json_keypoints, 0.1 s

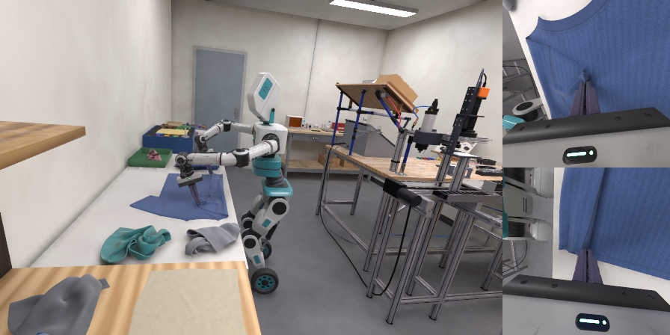R 438 -56 850, -34 -4 -94, 93 11 -34, 2. L 455 458 846, -34 -4 -94, 93 11 -34, 3. Base. Camera 287 1750 1455, -8 -95 -29, -99 5 9
{"right": {"points": [478.8, -51.7, 962.6, 427.8, -57.1, 853.6, 448.2, -54.6, 846.1]}, "left": {"points": [495.9, 462.5, 958.5, 466.1, 459.1, 841.8, 444.7, 456.5, 849.6]}, "base": [0.0, 0.0, 0.000]}

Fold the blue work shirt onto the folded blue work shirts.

{"right": {"points": [481.1, -51.2, 962.0, 430.3, -56.8, 852.9, 450.6, -54.3, 845.4]}, "left": {"points": [495.9, 462.5, 958.2, 465.2, 459.1, 841.8, 445.6, 456.7, 848.9]}}
